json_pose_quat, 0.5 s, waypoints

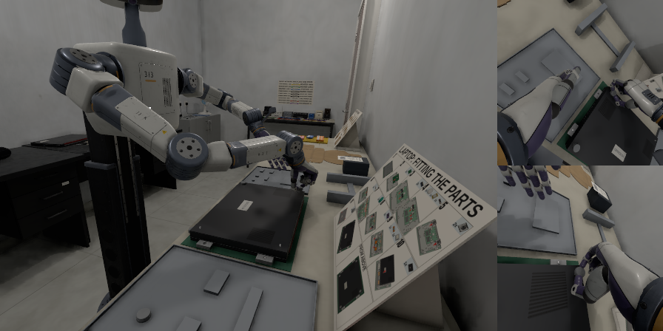R 601 155 30, 1 2 -100, 49 87 2, 9, tips 17 30 107, 18 63 108, 6 45 63, -10 43 56, -22 42 51. L 465 256 110, 30 -81 -50, -54 -58 61, 30, tips 56 -104 74, 27 -143 97, 4 -154 102, -18 -145 97, -40 -123 85. Base. Camera 688 -690 380, -31 90 -30, 94 33 3
{"right": {"position": [0.601, 0.155, 0.030], "rotation": [0.001, 0.252, 0.968, 0.011], "gripper": 0.009, "thumb": [0.017, 0.030, 0.107], "index": [0.018, 0.063, 0.108], "middle": [0.006, 0.045, 0.063], "ring": [-0.010, 0.043, 0.056], "little": [-0.022, 0.042, 0.051]}, "left": {"position": [0.465, 0.256, 0.110], "rotation": [0.420, 0.847, -0.184, 0.267], "gripper": 0.030, "thumb": [0.056, -0.104, 0.074], "index": [0.027, -0.143, 0.097], "middle": [0.004, -0.154, 0.102], "ring": [-0.018, -0.145, 0.097], "little": [-0.040, -0.123, 0.085]}, "base": [0.000, 0.000, 0.000]}

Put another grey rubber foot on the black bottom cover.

{"right": {"position": [0.599, 0.157, 0.026], "gripper": 0.000, "thumb": [0.017, 0.033, 0.105], "index": [0.019, 0.056, 0.106], "ring": [-0.010, 0.044, 0.055], "little": [-0.021, 0.042, 0.051]}, "left": {"gripper": 0.029, "thumb": [0.057, -0.104, 0.074], "middle": [0.004, -0.153, 0.103], "ring": [-0.018, -0.145, 0.098], "little": [-0.040, -0.122, 0.085]}}
